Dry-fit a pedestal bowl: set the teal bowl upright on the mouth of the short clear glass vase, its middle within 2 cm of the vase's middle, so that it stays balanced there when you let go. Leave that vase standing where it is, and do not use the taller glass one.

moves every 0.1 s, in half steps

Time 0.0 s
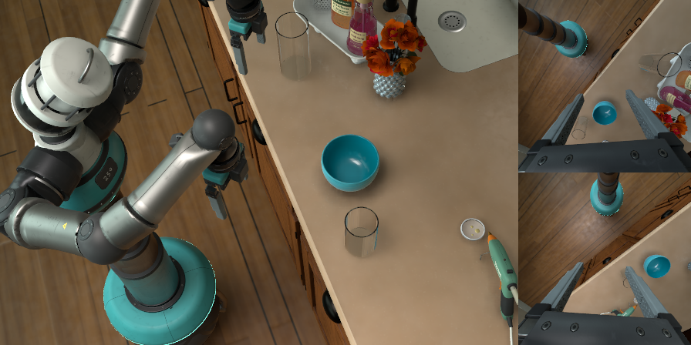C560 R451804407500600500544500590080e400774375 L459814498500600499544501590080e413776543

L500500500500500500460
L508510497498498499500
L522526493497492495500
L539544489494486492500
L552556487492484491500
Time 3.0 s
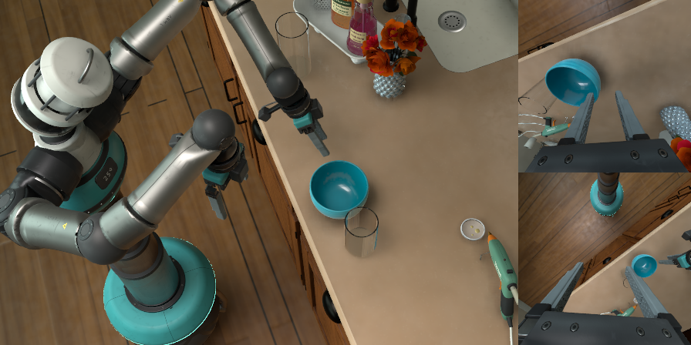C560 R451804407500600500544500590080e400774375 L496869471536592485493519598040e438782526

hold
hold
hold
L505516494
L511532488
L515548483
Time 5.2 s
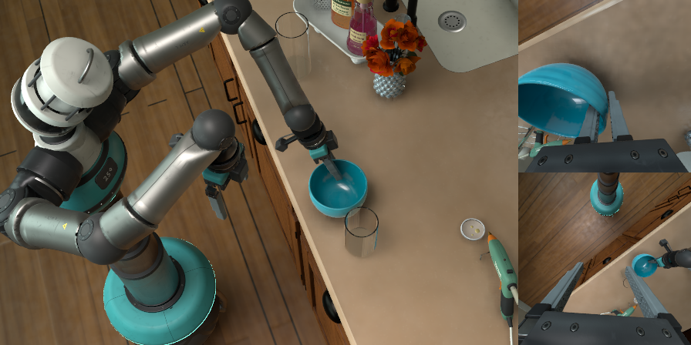C560 R451804407500600500544500590080e400774375 L504892465536592485493519598011e450792510

hold
hold
hold
L499492502
L499478502
L501456498
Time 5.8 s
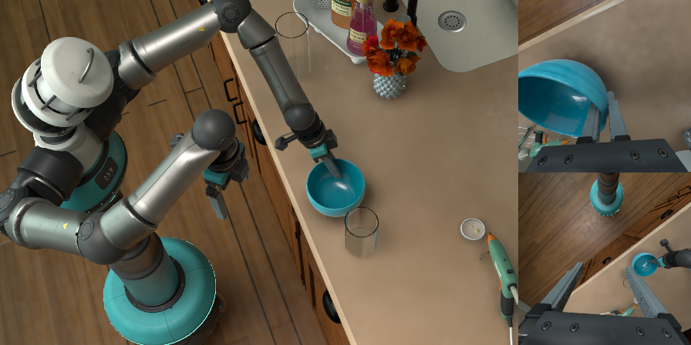C560 R451804407500600500544500590080e400774375 L504891465536592486493518598011e450791511

L501436496
L500420497
L500410500
L498416499
L500432497
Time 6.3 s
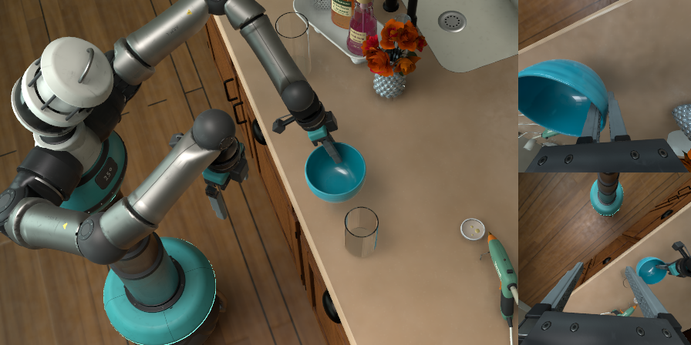C560 R451804407500600500544500590080e400774375 L504871465536592485493518598011e444783517

L500454500
L500478500
hold
hold
hold
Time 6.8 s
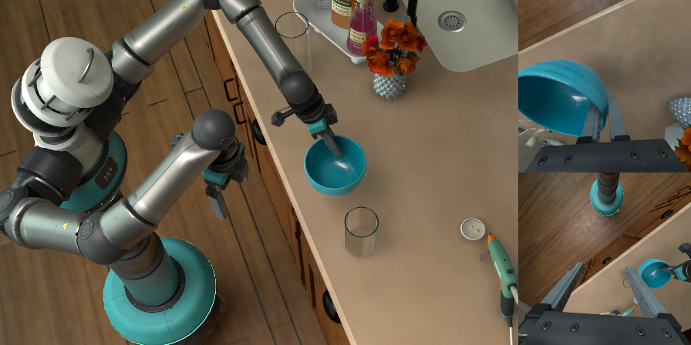C560 R451804407500600500544500590080e400774375 L504865465536592486493518598011e442781518

hold
L504482493
L509464481497500500500
L515452465
L520454453497500503500
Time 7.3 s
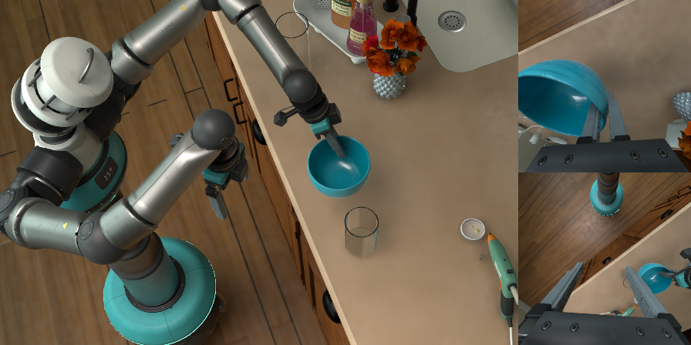C560 R451804407500600500544500590080e400774375 L506857460535592485493519598011e442779515

L529466437
L534482426
L535492424497500500500
L531498431
L525512445497500500500
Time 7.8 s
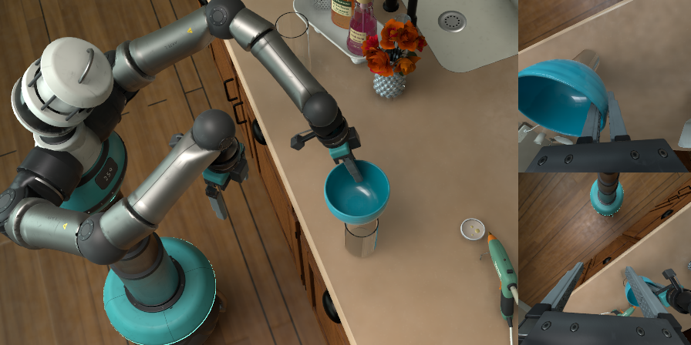C560 R451804407500600500544500590080e400774375 L515855441533593484493519598011e449780497

L519524458497500500500e523538465
L511530475e519540487
L507530492e513530498
L501522498e509520502
L498514499e504510501
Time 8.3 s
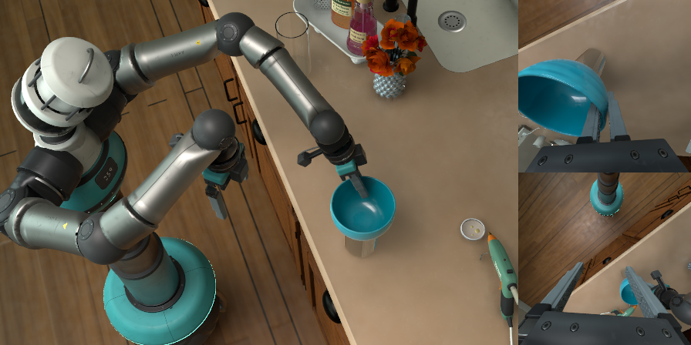C560 R451804407500600500544500590080e400774375 L517862436533593484493520598011e453788492

hold
hold
hold
L498508499502500501529
hold
hold
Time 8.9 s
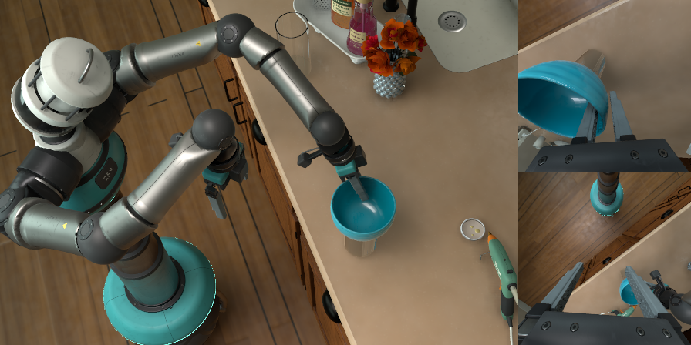C560 R451804407500600500544500590080e400774375 L517863436532593484492520598024e453788491

hold
hold
hold
L497490503
L489470506
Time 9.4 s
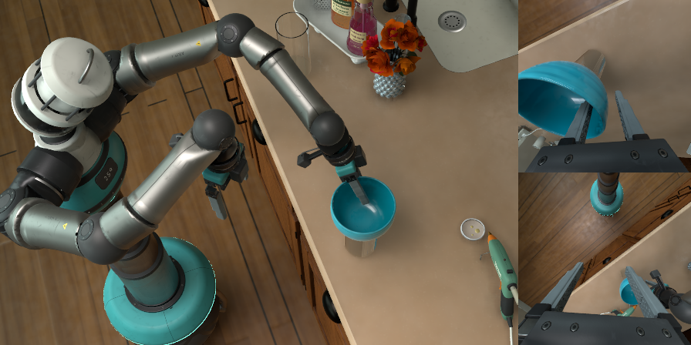C560 R451804407500600500544500590080e400774375 L517862436533593484493519598040e453788492

L481448510
L474430512
L469418518
L466414526
L467422532
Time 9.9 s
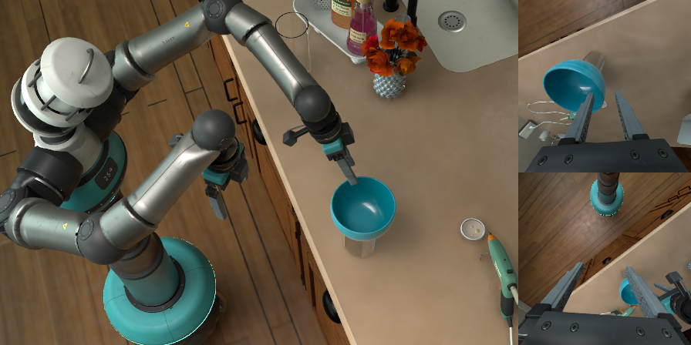C560 R451804407500600500544500590080e400774375 L510843441533593484493520598040e447777500

L470438535
L479462527
L491484513
hold
hold
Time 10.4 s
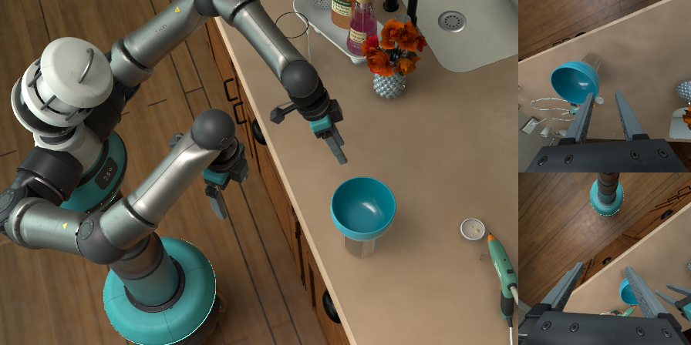C560 R451804407500600500544500590080e400774375 L505834446533593484492520598040e443773507

hold
hold
hold
hold
hold
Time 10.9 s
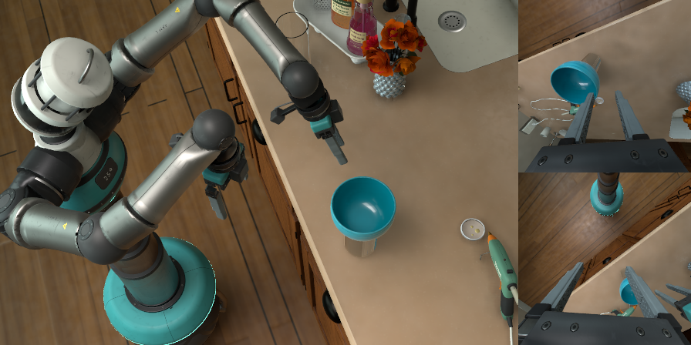C560 R451804407500600500544500590080e400774375 L505834446533593484492519598040e443773507

hold
hold
hold
hold
hold
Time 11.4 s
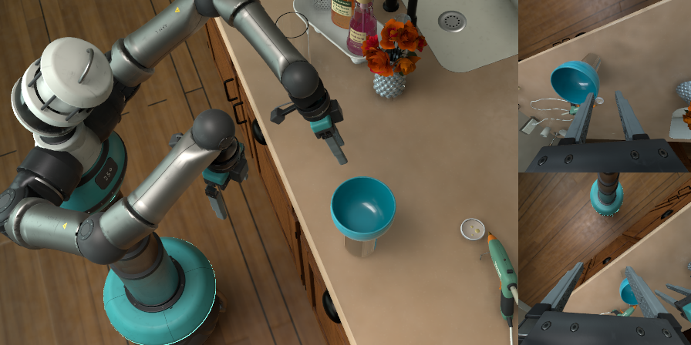C560 R451804407500600500544500590080e400774375 L505834446533593484492519598040e443773507

done
